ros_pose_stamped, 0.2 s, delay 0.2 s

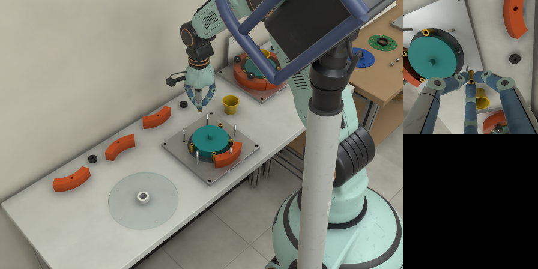R 446 -102 948, -2 0 -100, 55 -83 -1, 8, tips 0 -10 147, 11 6 147, -11 6 147. Base. Camera -211 755 1932, 42 -55 -72, -79 -61 1
pose: {position: {x: 0.4462, y: -0.1024, z: 0.9485}, orientation: {x: -0.957, y: -0.289, z: 0.012, w: 0.002}}
gripper: {position: 0.0077}
thumb: {thumb_x: 0.0000, thumb_y: -0.0105, thumb_z: 0.1469}
index: {index_x: 0.0106, index_y: 0.0064, index_z: 0.1466}
middle: {middle_x: -0.0109, middle_y: 0.0065, middle_z: 0.1470}
base: {forward: 0.0000, left: 0.0000, turn_left: 0.000}

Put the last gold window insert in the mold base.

pose: {position: {x: 0.4330, y: -0.0683, z: 0.9374}, orientation: {x: -0.980, y: -0.196, z: 0.018, w: 0.008}}
gripper: {position: 0.0000}
thumb: {thumb_x: 0.0000, thumb_y: -0.0031, thumb_z: 0.1433}
index: {index_x: 0.0028, index_y: 0.0025, index_z: 0.1425}
middle: {middle_x: -0.0015, middle_y: 0.0000, middle_z: 0.1415}
base: {forward: 0.0000, left: -0.0001, turn_left: 0.000}
